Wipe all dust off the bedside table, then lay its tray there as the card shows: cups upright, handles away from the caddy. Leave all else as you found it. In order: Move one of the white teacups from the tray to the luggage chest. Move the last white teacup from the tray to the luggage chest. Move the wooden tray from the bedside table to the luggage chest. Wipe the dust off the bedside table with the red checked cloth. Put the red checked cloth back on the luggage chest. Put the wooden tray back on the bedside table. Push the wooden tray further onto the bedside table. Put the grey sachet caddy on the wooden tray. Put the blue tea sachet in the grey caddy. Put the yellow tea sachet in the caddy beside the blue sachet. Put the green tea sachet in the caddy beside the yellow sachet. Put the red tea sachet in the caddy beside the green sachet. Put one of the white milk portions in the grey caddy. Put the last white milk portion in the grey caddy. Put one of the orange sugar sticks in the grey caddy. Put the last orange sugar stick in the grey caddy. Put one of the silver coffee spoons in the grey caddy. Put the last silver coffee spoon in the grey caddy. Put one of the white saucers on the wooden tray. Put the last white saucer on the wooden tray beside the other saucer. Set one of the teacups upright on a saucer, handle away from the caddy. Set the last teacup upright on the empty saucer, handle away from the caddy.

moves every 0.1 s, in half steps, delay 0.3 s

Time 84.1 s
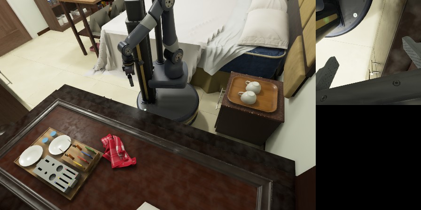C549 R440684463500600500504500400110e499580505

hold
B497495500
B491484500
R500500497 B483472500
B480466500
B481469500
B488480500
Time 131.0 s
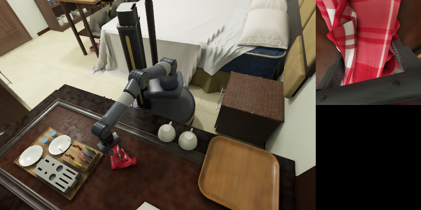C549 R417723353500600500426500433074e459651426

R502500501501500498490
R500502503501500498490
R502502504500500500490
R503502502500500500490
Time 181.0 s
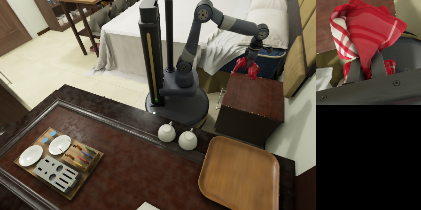C549 R632678476500600500457500410011e553597497

R511482506
hold
hold
hold
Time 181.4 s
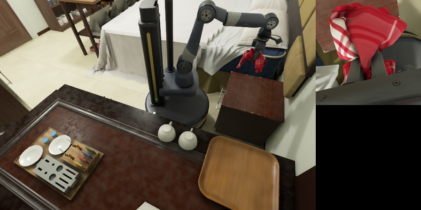C549 R639668479500600500457500410011e557598497

hold
hold
hold
hold
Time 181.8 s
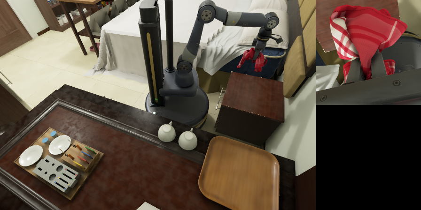C549 R639667479500600500457500410011e557598497

hold
hold
hold
hold
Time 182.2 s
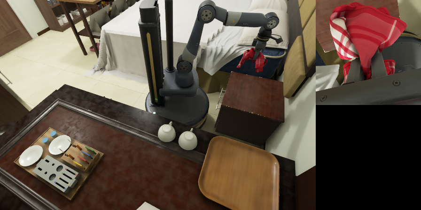C549 R639667479500600500457500410011e557598497

hold
hold
hold
hold
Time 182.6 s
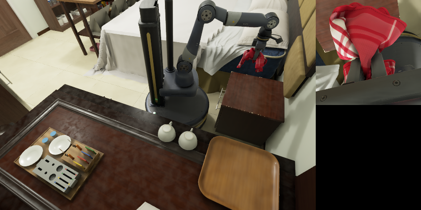C549 R639667479500600500457500410011e557598497

hold
hold
hold
hold
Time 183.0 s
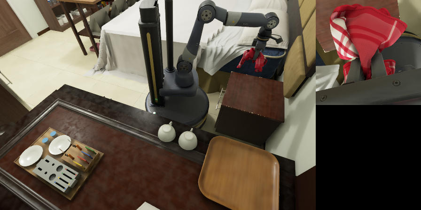C549 R639667479500600500457500410011e557598497

hold
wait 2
B493497500
B480492500
B465487500
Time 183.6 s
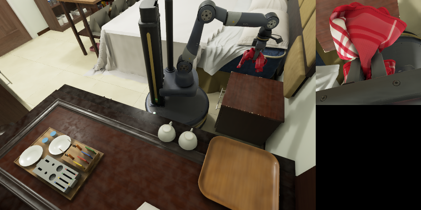C549 R639667479500600500457500410011e557598497

B457483500
B454482499
B460485499
B472490500
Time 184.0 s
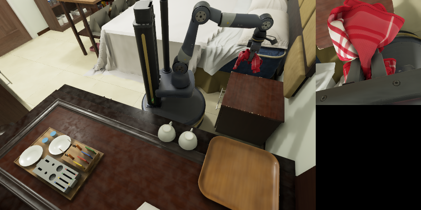C549 R628667476500600500457500410011e549598495

B488495500
hold
R503502500
hold
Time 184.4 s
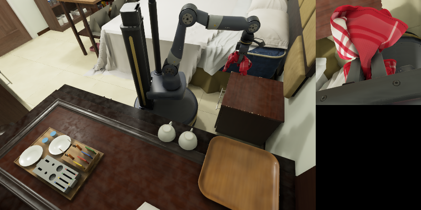C549 R612667472501600500457500410011e531598491

hold
hold
hold
hold
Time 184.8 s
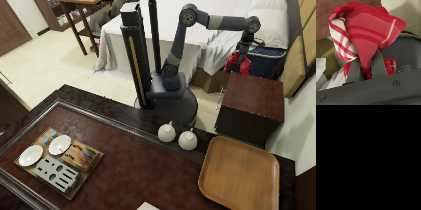C549 R613668471500600500457500410011e531598490

hold
hold
hold
hold
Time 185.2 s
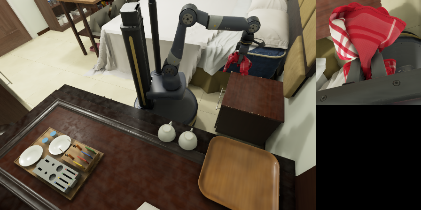C549 R613668471500600500457500410011e531598490

hold
hold
hold
hold
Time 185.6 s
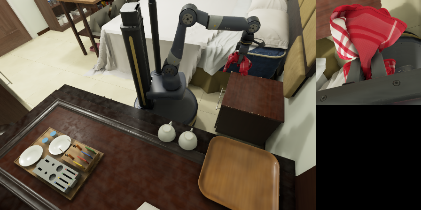C549 R613668471500600500457500410011e531598490

hold
hold
hold
hold
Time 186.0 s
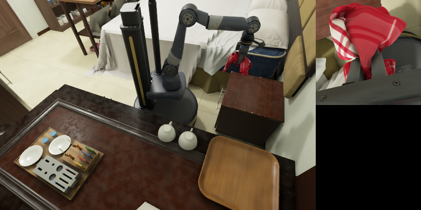C549 R613668471500600500457500410011e531598490

R487498488
R472496474497502500500
R457496458
R444496445497504500500
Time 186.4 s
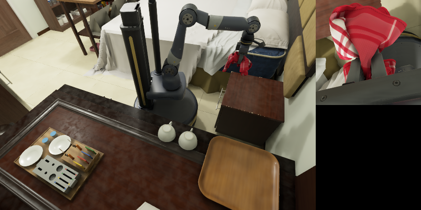C549 R613668471500600500457500410011e531598490

R426496429497506500500
R414496421494506501500
R408496416493506502500
R402496414493506502500
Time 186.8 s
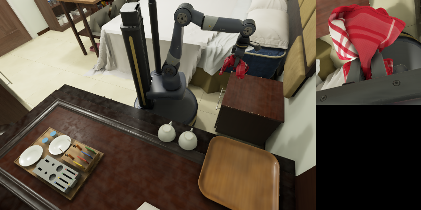C549 R602667461501600499455499411011e525596490

R399496414494506501500
R393496412494506501500
R397498418493506502500
R399498422493506502500
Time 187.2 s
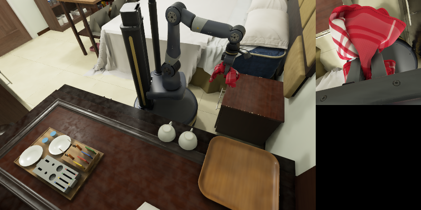C549 R582666443500600495451496413011e514595491

R396500425493506502500
R392500424495506504500
R389502425494506505500
R391504426492506504500
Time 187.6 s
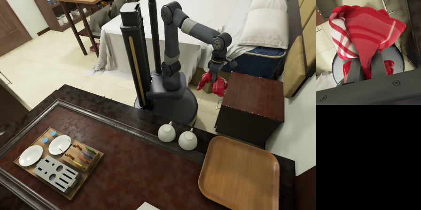C549 R558666423500600491447492416011e507594494

R390508427493508502500
R388510429493508502500
R386510432493506502500
R383510433495506504500
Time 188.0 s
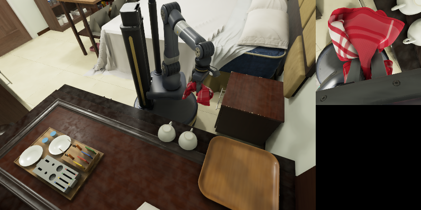C549 R537667409498599488444489418011e507594494

R382514431495508504500
R383518433492508504500
R385524437492506504500
R386528439495506504500
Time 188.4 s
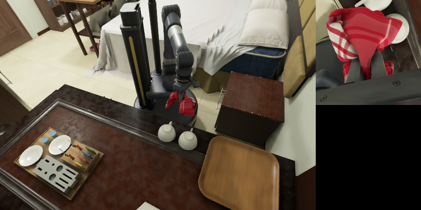C549 R512669394497599485440486421011e507595487

R386530442495508504500
R385532447493508502500
R384538451493506502500
R388542453494506505500
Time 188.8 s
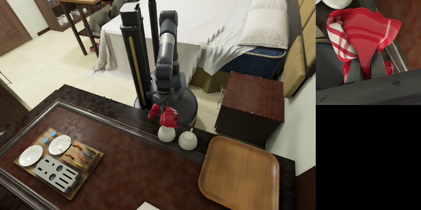C549 R488675381495598481436482425011e503597475

R388544453494508505500
R384546451495508504500
R384548451493506502500
R386554455493506502500
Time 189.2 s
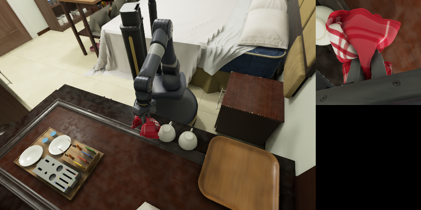C549 R463683370492597478433478429011e495601462

R388556459495506504500
R395558464495506504500
R412552471495506504500
R428544476495506504500
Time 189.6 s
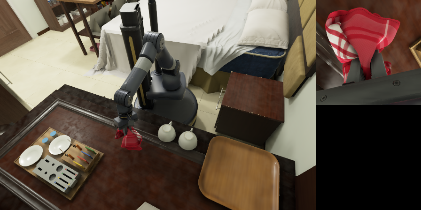C549 R439694361490596475430475433011e483611449

R449532482
R466524489
R484528495
R496540499
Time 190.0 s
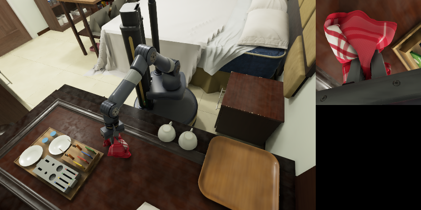C549 R420704355488596473428473436011e471622440

R502552501
R502558501
R501552498
R501540498
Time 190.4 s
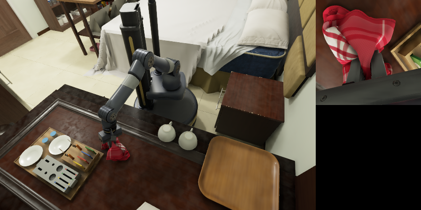C549 R417712354487595473428472436011e468627437

R502522501497502500500
hold
hold
hold
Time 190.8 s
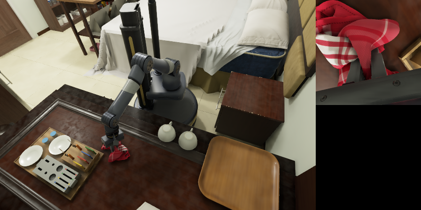C549 R417722353487595473428472436011e466631434

R502500501500500500540
R502500501500500500540
R502500501500500500540
R502502501503500500540
R503504502503500500537
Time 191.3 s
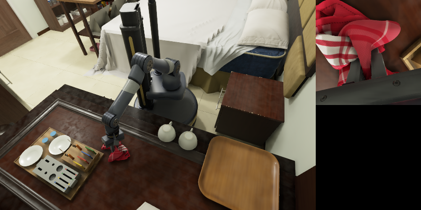C549 R417723353487595472428471437016e466631435

hold
hold
hold
hold
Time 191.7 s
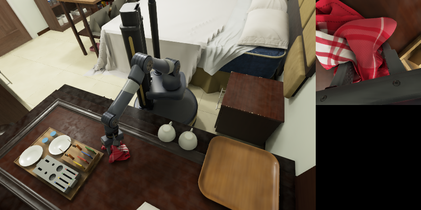C549 R416722353486595472428471436050e466631434

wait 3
R512496511
R513474512
R514440511
R523420510497500500500
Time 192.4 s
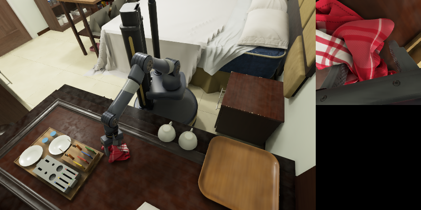C549 R416721353486595471429470436068e466631434

R558424509494498505500
R595440506493496510500
R616452505490494513500
R625462503490494513500
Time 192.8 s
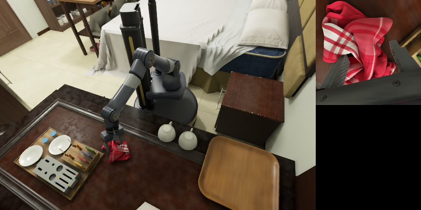C549 R420711355487595472428471436070e470625439

R630468503490492513500
R630476503489492514500
R633478502488494513500
R633476502489494512460
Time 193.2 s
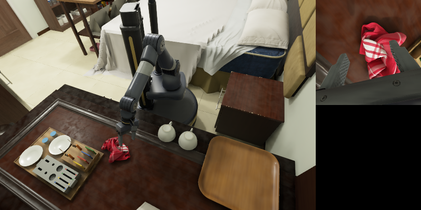C549 R443700356480591465434461436070e485611448

R633476502489492512460
R630478500488494513460
R632480501488494513467
R630482503489494512500
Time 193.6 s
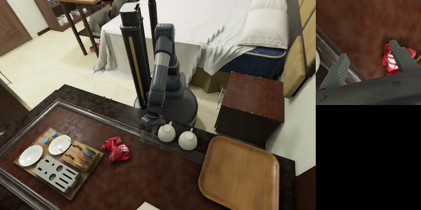C549 R472695357473585456442449437066e499604456

R629486504487492510500
R629490501487492510500
R630496500487494510500
R631504498486494512500
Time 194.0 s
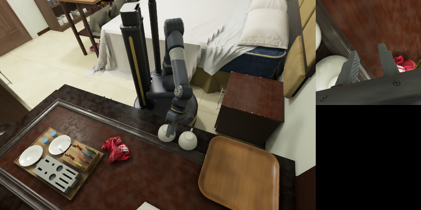C549 R500690358467578447450438440030e510601461

R633510499486492512500
R634516501487492510500
R633522499487494510500
R630526500486494512500
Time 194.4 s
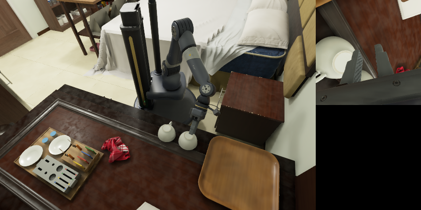C549 R532690358463568436461427445024e525604459

R632532501486492512500
R629536501486492509500
R624542501487494508500
R614544501488494509500
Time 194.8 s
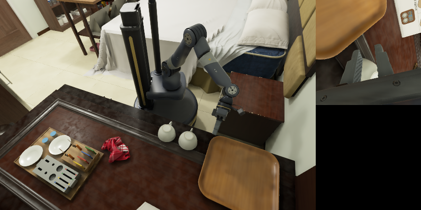C549 R561695359461558428470418451024e542614454

R602544501488494509500
R582540501490494507500
R559530502492496504500
R537518500496498502500
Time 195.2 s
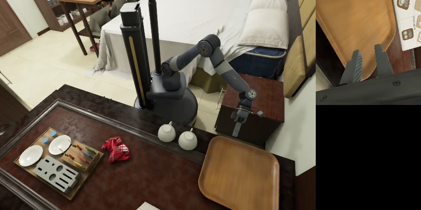C549 R584703359461549422477413457024e556625451

R518508499
hold
hold
hold
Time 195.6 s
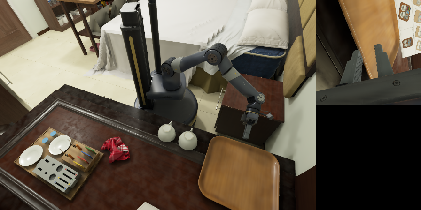C549 R598710359461543419481410461024e566636449

hold
hold
hold
R499496502
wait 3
